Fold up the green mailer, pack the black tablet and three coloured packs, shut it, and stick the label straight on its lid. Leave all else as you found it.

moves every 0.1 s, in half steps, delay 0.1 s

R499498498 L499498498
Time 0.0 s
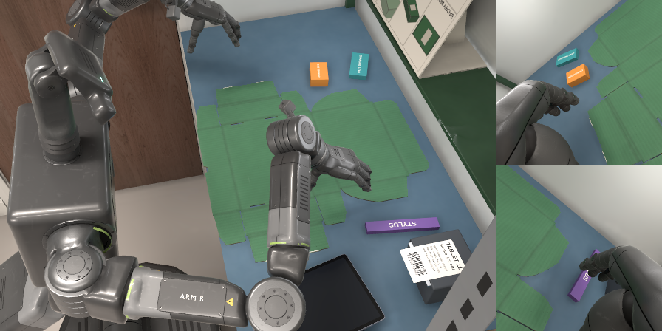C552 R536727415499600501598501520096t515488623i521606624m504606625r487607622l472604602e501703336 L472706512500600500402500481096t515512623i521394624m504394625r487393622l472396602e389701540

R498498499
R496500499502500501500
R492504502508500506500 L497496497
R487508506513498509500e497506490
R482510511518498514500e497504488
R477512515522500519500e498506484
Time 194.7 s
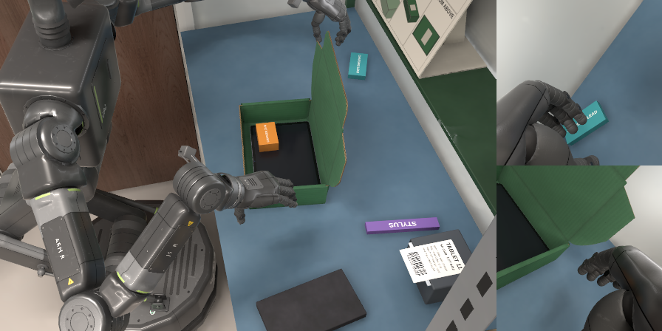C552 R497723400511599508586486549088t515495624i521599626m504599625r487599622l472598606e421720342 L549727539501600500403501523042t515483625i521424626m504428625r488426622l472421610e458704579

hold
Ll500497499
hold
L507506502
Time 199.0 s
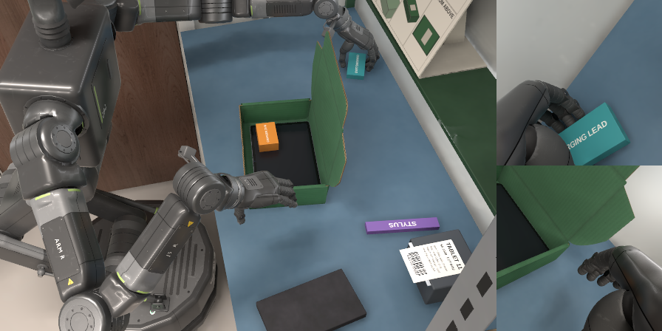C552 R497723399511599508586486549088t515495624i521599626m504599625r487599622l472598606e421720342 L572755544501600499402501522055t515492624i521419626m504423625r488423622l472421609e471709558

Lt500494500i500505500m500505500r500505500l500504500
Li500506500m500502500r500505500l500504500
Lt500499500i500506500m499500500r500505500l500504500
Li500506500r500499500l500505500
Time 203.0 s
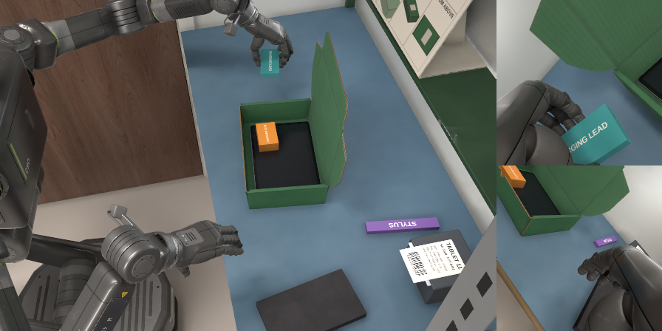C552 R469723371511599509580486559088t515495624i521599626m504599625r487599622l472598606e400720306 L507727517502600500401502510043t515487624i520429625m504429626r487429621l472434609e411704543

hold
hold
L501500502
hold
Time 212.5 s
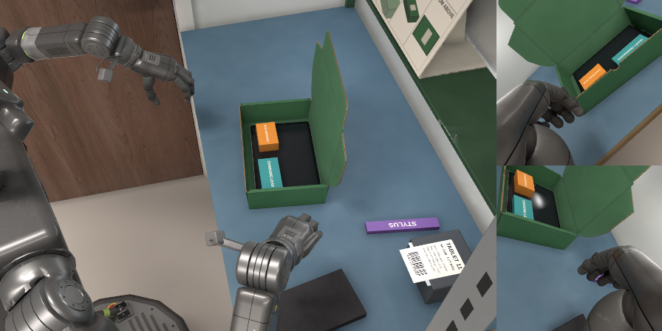C552 R511723373505599513544486589088t515495624i521599626m504599625r487599622l472598606e476720284 L445720479514599500401514501063t515492624i521414626m504414625r487414622l473414610e341697503

B507471532
B504482519
hold
hold
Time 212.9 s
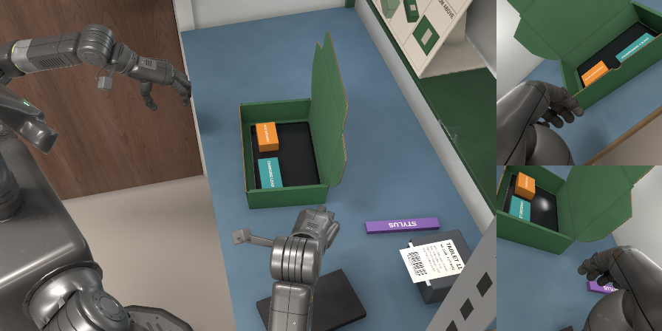C552 R519723376504599513536486592088t515495624i521599626m504599625r487599622l472598606e494720285 L444720477514599501401514492063t515492624i521414626m504414625r487414622l473414610e338697489

hold
hold
hold
hold
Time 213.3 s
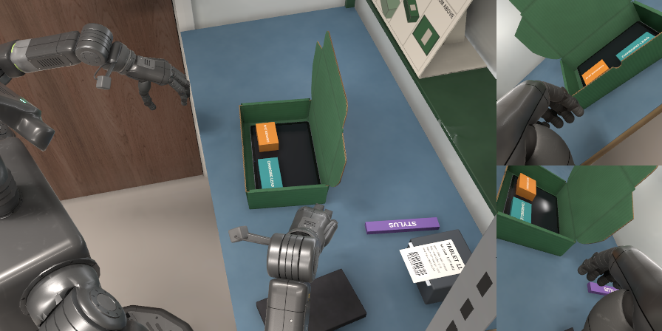C552 R517723377504599513537486592088t515495624i521599626m504599625r487599622l472598606e494720284 L443721477514599501401514493063t515492624i521414626m504414625r487414622l473414610e338697489

hold
hold
R536504525t500501500m500499500r500499500l500499500
R574510550500496500500t500507500i500494500m500493500r500494500l501495502
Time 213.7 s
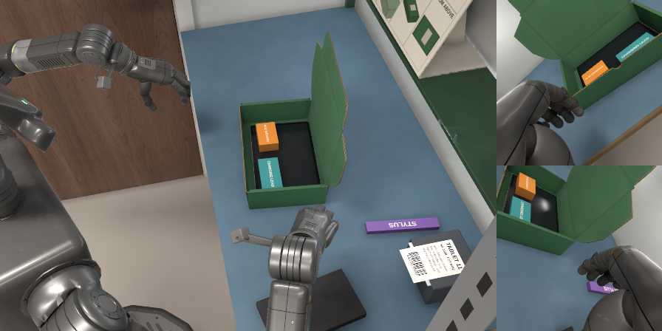C552 R518723377504599513537486592088t515495624i521599626m504599625r487599622l472598606e494720284 L444720477514599501401514493063t515492624i521414626m504414625r487414622l473414610e338697489

R593516568498486501500t500512500i500489500m500488500r500488500l500492503
R593516568496478499500t500512500i500490500m500488500r500488500l500492503
R591514568496474499500t499511500i500490500m500488500r500488500l500490502
R591512566496474499500t499511500i500489500m500489500r500489500
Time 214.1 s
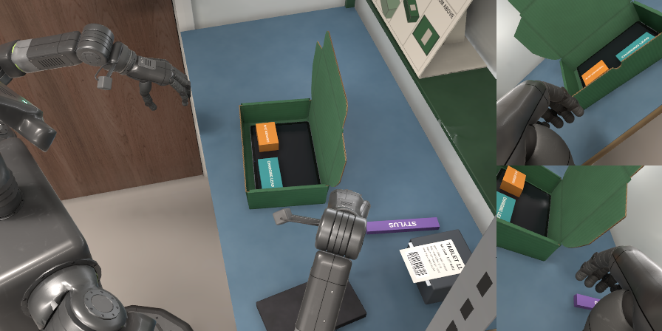C552 R537726389502599511527489596064t516508624i521588626m504586625r487586622l472589609e500721300 L444721477514599501401514493063t515492624i521414626m504414625r487414622l473414610e338697489

R590516564498474499500t500503500i500490500m500495500r500495500l500495500
R589522560498474499500t500502500i500496500m500496500r500496500l500496500
R584536549498474499500t500503500i500498500l500496500
R577548537498476499500t500508499i500495499l500497500
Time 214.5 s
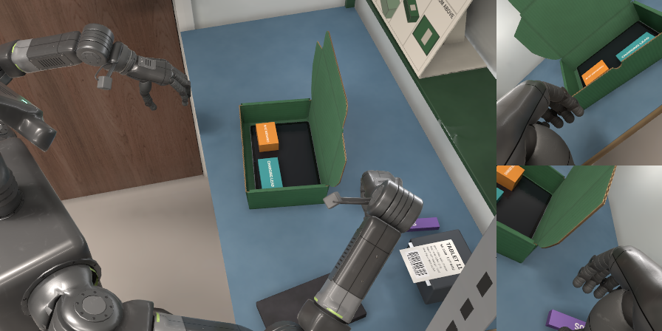C552 R555731402499600509509492599048t515514625i521578626m504578625r487578622l473581609e507715320 L444721477514599501401514493063t515492624i521414626m504414625r487414622l473414610e338697489

R565558526498480499500t500502500i500499500
R552558517498488499500
R542556511499492496500t500498500
R526536505
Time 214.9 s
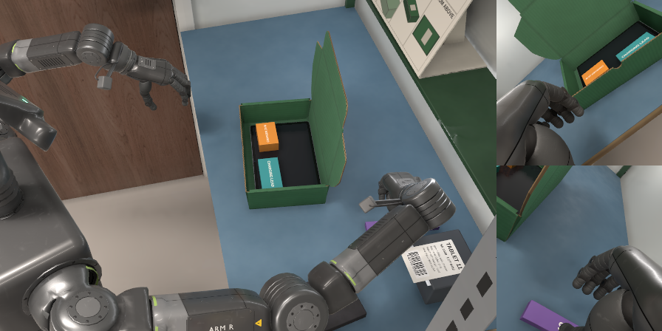C552 R568742407498600506497494600044t515518624i521576626m504577625r487577622l473579609e508706338 L444721477514599501401514493063t515492624i521414626m504414625r487414622l473414610e338697489

R510512499499498498500
R501498498
hold
hold
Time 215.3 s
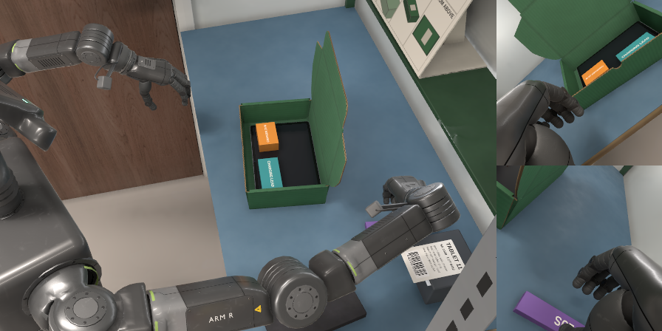C552 R570746408499600506495494600044t515517624i521576626m504576625r487577622l473579609e508702343 L444720477514599501401514493063t515492624i521414626m504414625r487414622l473414610e338697489

R509514489
R520530482502502499500
R517536485
R506532492
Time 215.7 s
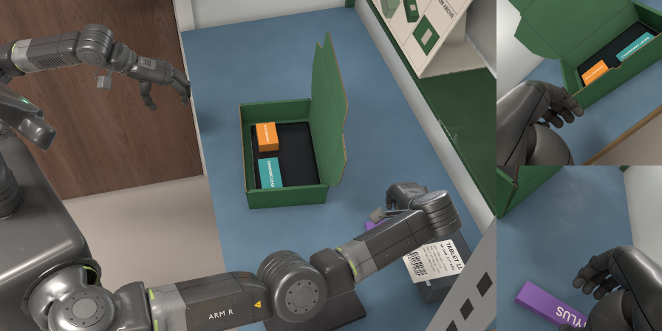C552 R572749406499600506496494600044t515517624i521576626m504576625r487577622l473579609e508701345 L444721477514599501401514493063t515492624i521414626m504414625r487414622l473414610e338697489

R499530496
R498528499
R498516499
hold
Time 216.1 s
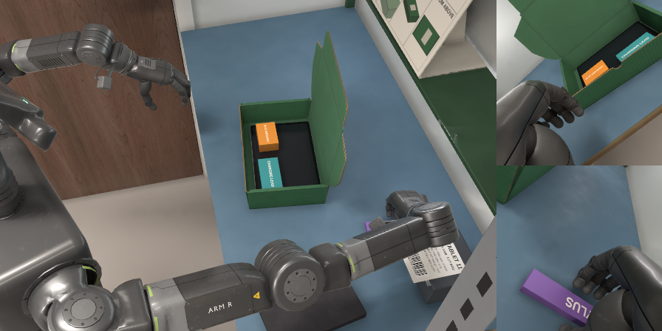C552 R573756405499600507496493600044t515517624i521576626m504576625r487577622l473579609e507698349 L444721477514599501401514493063t515492624i521414626m504414625r487414622l473414610e338697489

R499500496
Rt500503500i500496499m500497500r500497500l500498500e498506494
Rt500505500i500494499m500495500r500495500l500496500
Ri500495500m500495500r500495500l500496500
